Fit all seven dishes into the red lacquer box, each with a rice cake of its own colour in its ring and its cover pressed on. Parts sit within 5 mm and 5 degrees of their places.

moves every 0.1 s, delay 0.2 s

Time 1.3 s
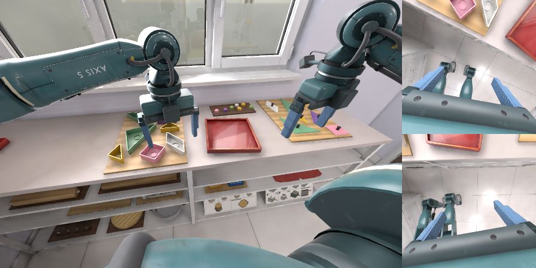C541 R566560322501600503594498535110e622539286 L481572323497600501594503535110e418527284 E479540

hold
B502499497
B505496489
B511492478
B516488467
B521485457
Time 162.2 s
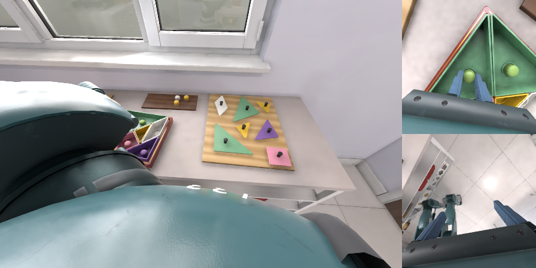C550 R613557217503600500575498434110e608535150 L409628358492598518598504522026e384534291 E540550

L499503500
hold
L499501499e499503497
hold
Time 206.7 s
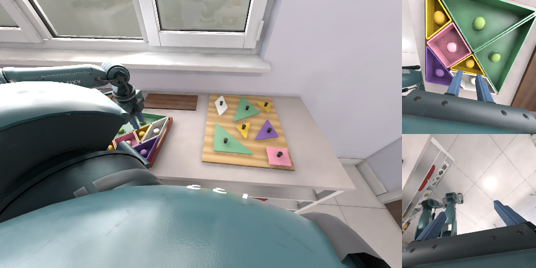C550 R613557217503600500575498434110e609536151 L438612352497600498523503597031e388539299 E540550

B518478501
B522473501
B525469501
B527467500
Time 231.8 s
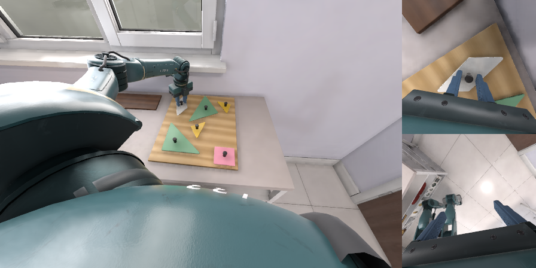C550 R613558217503600500575498434110e608535150 L473630409487599510578504563033e437552345 E540550

hold
L500500501500500500468
hold
L500500500
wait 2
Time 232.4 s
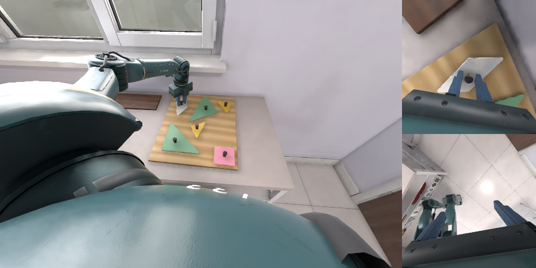C550 R613558217503600500575498434110e608535150 L473630409487599510578504563024e437552345 E540550

hold
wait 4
L500498500
L500495499
L501490499
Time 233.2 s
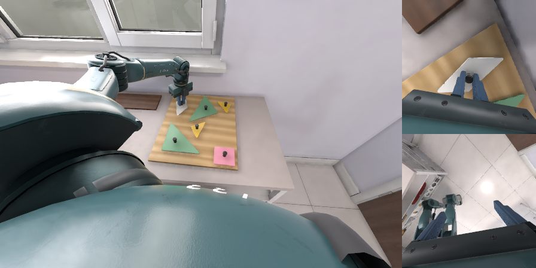C550 R613558217503600500575498434110e608535150 L473630409487599510578504563017e437552345 E540550

L502486498
L500482497
L497481495500501500500
L491483492
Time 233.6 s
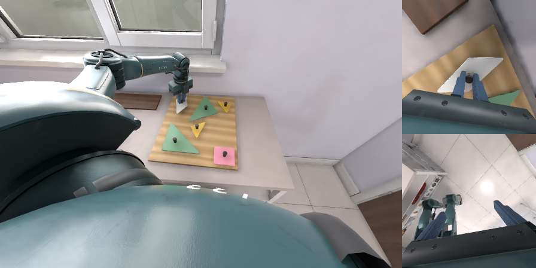C550 R613558217503600500575498434110e608535150 L473624408487599510578504563017e435550344 E540550

L484485489500502500500
L477487486500503500500
L472489483500504500500
L469491481499504500500
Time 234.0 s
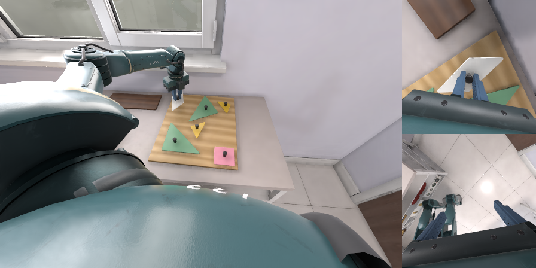C550 R613558217503600500575498434110e608535150 L467617403487599511580503560017e425546341 E540550

L466493480499504500500
L466494480499504500500
L466493479500504500500
L468494479500504500500
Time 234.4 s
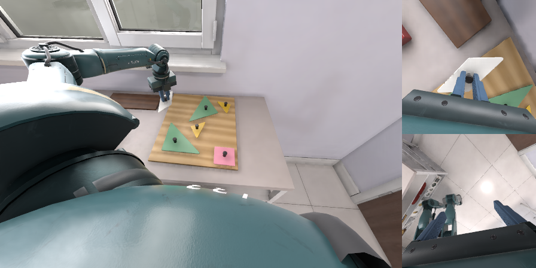C550 R613558217503600500575498434110e608535150 L452614395488599512583503555017e410543332 E540550

L468496480499504500500
L468498480499504500500
L468499479500504500500e477496472
Re501503501 L469500479500504500500
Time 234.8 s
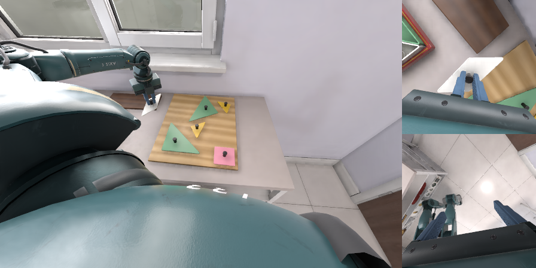C550 R613558217503600500575498434110e608535150 L438612386489599512587503550017e399539320 E540550

L470500480500504500500e482495473
L468500481500504500500e484495472
Re500499500 L465501481499504500500e485495471
L465500480499504500500e486494470
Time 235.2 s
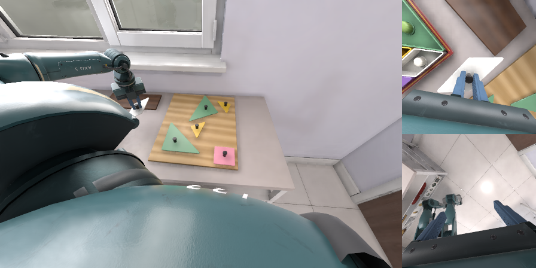C550 R613557217503600500575498434110e609536151 L426611378490599513589503545017e392536311 E540550

L467499479500504500500
L467499478500504500500
L467498478500504500500
L471499480500504500500
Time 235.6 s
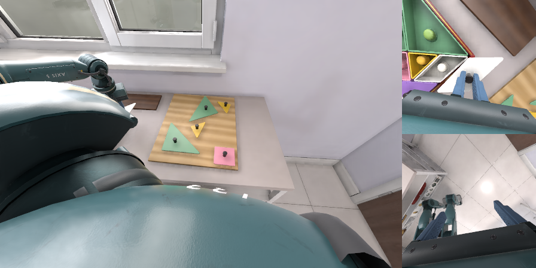C550 R613558217503600500575498434110e608535150 L409612367491599513592503538017e385534294 E540550

L474502483500503501500e495499477
L479504487500502501500
L486505491499501500500
L492507494499501500500
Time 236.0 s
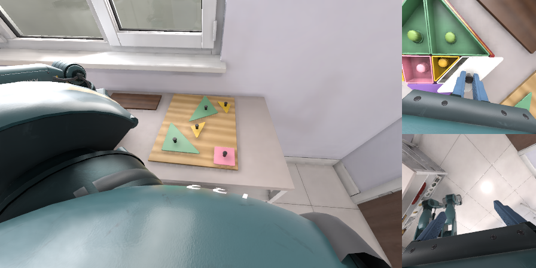C550 R613557217503600500575498434110e608536150 L397612360491599514594504534017e383532284 E540550

L496510497
L498510500
L499509500
L500508500
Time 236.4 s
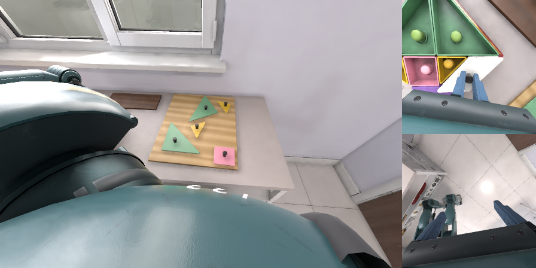C550 R613557217503600500575498434110e608536150 L395616358491599513594504533017e383532284 E540550

L501506500
L501504500
L500503500
L500501500
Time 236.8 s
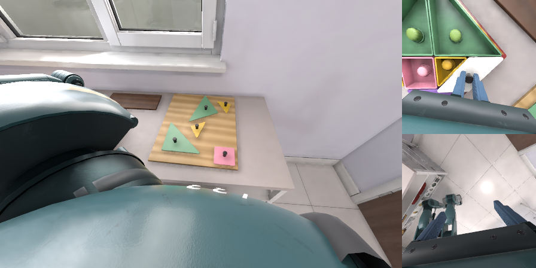C550 R613557217503600500575498434110e608536150 L395619358491599513594504533017e383533285 E540550

hold
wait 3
L501500500
hold
L501501500
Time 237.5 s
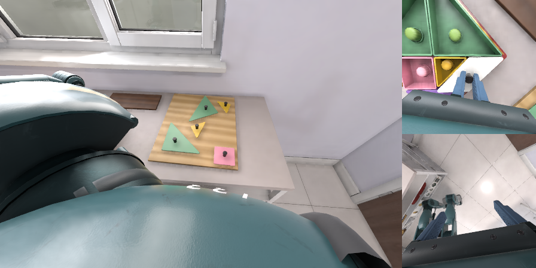C550 R613557217503600500575498434110e608536150 L395619358491599514594504533017e383533285 E540550

hold
L500502500
hold
L501501500
